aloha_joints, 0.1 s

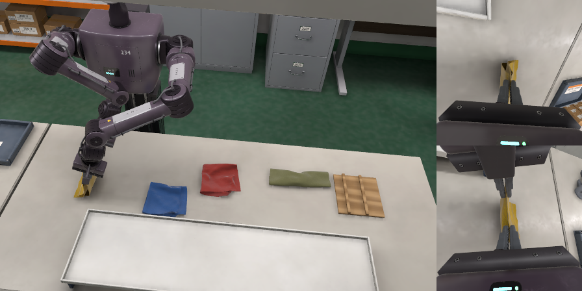R joints 116 -11 -127 125 -75 -12 35, 367 -81 920, 49 -29 -82, 2 -94 34, 3. L joints 92 11 -106 83 -57 18 -15, 461 -80 915, -15 -34 -93, 2 -94 34, 4. Torso joints 751. Base. Camera 1401 467 2130, -69 -4 -72, -9 100 3
[1.610, 0.192, -1.857, 1.451, -1.001, 0.313, -0.261, 0.04, 2.021, -0.192, -2.215, 2.189, -1.309, -0.215, 0.613, 0.03, 0.751, 0.000, 0.000, 0.000]

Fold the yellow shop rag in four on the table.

[1.644, 0.115, -1.826, 1.391, -1.034, 0.349, -0.229, 0.03, 2.134, -0.122, -2.231, 2.291, -1.251, -0.190, 0.596, 0.00, 0.751, 0.000, 0.000, -0.001]
